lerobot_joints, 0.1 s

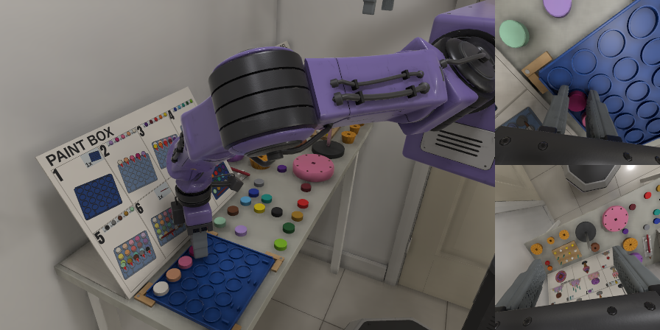R joints 170 39 42 112 -2 -107 80, 380 -187 1215, 0 0 -100, 0 100 0, 94. L joints 129 75 16 108 71 63 -110, 404 428 802, 0 0 -100, -87 50 0, 27. Torso joints 764. Base. Camera -70 778 1335, 60 -63 -50, -73 -69 0
{"right_j1.pos": 169.7, "right_j2.pos": 39.5, "right_j3.pos": 41.8, "right_j4.pos": 112.1, "right_j5.pos": -1.5, "right_j6.pos": -107.5, "right_j7.pos": 79.9, "right_grip.pos": 100, "left_j1.pos": 129.2, "left_j2.pos": 75.3, "left_j3.pos": 16.5, "left_j4.pos": 108.0, "left_j5.pos": 71.4, "left_j6.pos": 63.1, "left_j7.pos": -110.1, "left_grip.pos": 28, "t1.pos": 763.9, "forward.pos": 0.0, "left.pos": 0.0, "turn_left.pos": 0.0}

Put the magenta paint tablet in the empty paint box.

{"right_j1.pos": 169.6, "right_j2.pos": 39.4, "right_j3.pos": 41.8, "right_j4.pos": 112.0, "right_j5.pos": -1.5, "right_j6.pos": -107.4, "right_j7.pos": 79.9, "right_grip.pos": 100, "left_j1.pos": 128.9, "left_j2.pos": 75.2, "left_j3.pos": 16.6, "left_j4.pos": 107.7, "left_j5.pos": 71.5, "left_j6.pos": 62.8, "left_j7.pos": -110.1, "left_grip.pos": 44, "t1.pos": 763.8, "forward.pos": 0.0, "left.pos": 0.0, "turn_left.pos": 0.0}
